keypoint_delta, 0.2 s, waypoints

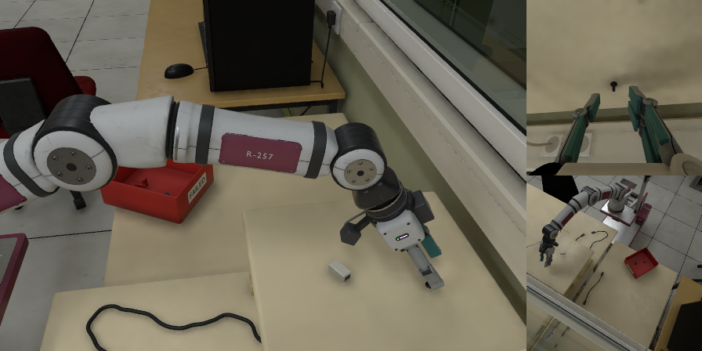R 253 563 514, 55 83 -1, 1 0 100, 46. Camera 839, 0 60 80, 100 1 0

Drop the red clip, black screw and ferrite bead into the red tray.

R505513499500500500500500500
